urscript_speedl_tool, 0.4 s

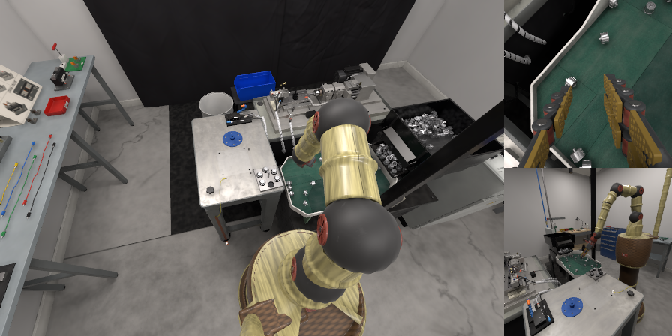R 303 918 619, 34 82 46, 80 0 -60, 40. Base. Camera 1039, 0 85 53, 100 0 0

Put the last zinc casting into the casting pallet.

speedl(in_tool([0.151, 0.125, 0.132, -0.17, 0.01, 0.26]), a=5)
rq_move(177)
set_base([0.000, 0.000, 0.000])
